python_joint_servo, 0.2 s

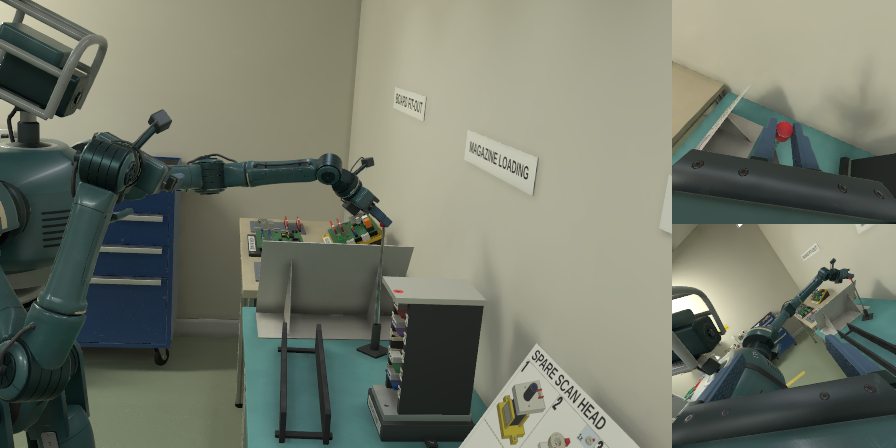R joints 55 26 -3 118 -56 86 11, 317 -96 588, -24 96 -12, 89 17 -42, 110. L joints 74 72 -62 66 54 -55 -146, 584 672 365, 63 45 -63, 58 -81 -1, 21. Torso joints 501. Base. Camera 906 -1201 798, -23 95 -23, 97 25 8
right.servo_j([0.954, 0.446, -0.055, 2.051, -0.981, 1.499, 0.188])
right.gripper.move(0.110)
left.servo_j([1.285, 1.256, -1.087, 1.158, 0.937, -0.955, -2.541])
left.gripper.move(0.021)
torso.move(0.501)
base.move(0.000, 0.000, 0.000)

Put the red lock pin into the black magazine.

right.servo_j([0.953, 0.447, -0.053, 2.054, -0.980, 1.499, 0.189])
left.servo_j([1.352, 1.306, -1.066, 1.251, 0.948, -1.062, -2.550])
left.gripper.move(0.009)
